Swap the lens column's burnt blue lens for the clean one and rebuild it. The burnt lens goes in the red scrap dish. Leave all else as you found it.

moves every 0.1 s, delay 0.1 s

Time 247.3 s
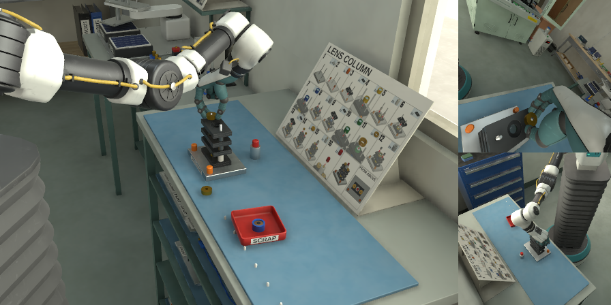C530 R490644549499600500414499551020t515529624i524565626m506564625r490540563l479539557e462596478

R498498498500536500500t502510498i499492498m499495498l501501498
R498498499500545500500r500500497l500500498
R498498499500552500500l500500498
R498498499500557500500r500500497l500500498
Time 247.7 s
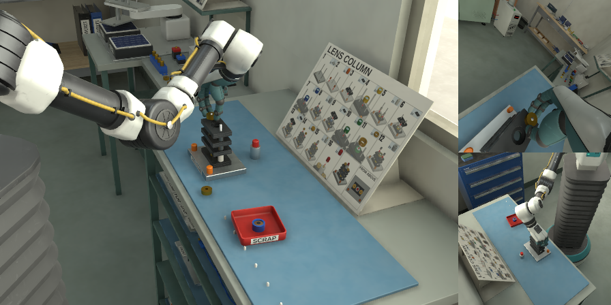C530 R490644548500600500447500585019t514529624i524564626m506563625r491540560l479540554e460612466

R498498500500559499500t504511497m500497499l500501498
R498498500500561499500
R498498500500562499500r499501499l500501499
R498498500500562499500
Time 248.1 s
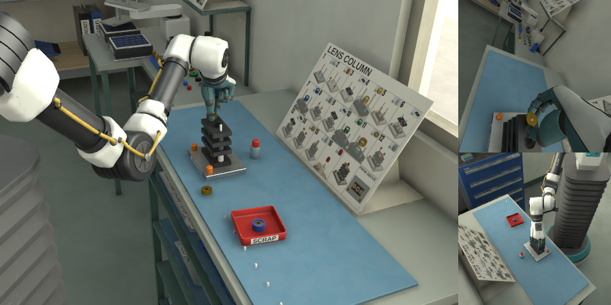C530 R490644548499600500524500597019t514529624i525564626m506563625r491540558l479540552e448624461

R498498501500562499500
R498498501499561499500t504511497r500502499l500501499
R498498501499561499500
R498498501499561499500
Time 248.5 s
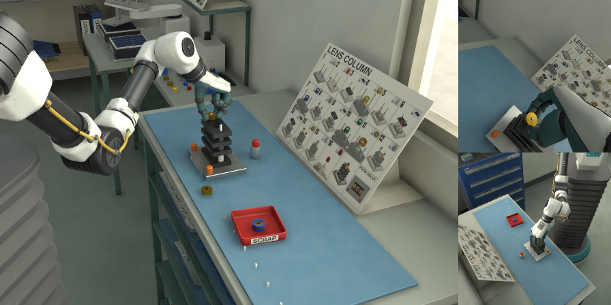C530 R490644548499600501589501547019t514529624i525564626m506562625r490541557l478541551e433623470

R499498501499558499500
R499497501499553499500
R499497501499546499500
R499497501499534500500
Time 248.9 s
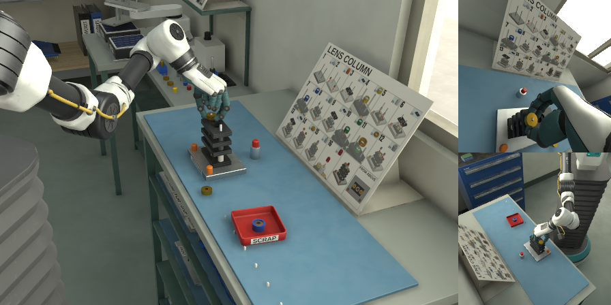C530 R489644548500600501595500469019t513528624i524563626m506562625r490542556l478542551e431610484

R499497501499522500500t506511497i498494498r500501499
R499497500499508500500t503505499i499497499m500499499
R499497500500497500500t500499500i500501500m500501500r500499500
R499497500500483500500t500497500i501502500m500502500r500499501
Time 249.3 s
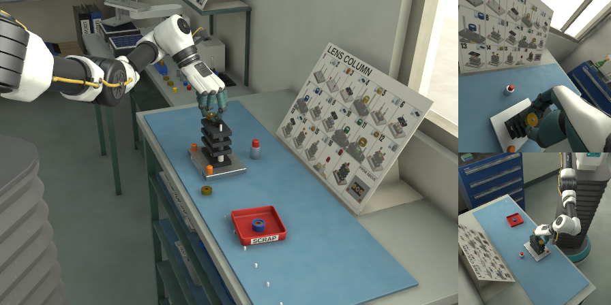C530 R489644548501600500580500440020t513529624i524563626m505563625r490543556l478542551e434598491

R499497500500469500500t501496500i501505500m500504500
R498498499499457500500t502494500i500507500m500507500r500500503l500500502
R498499499499448500500t502496500r500499503l500499503
R498498499500443500500t501499500m501504501r500498507l501498506
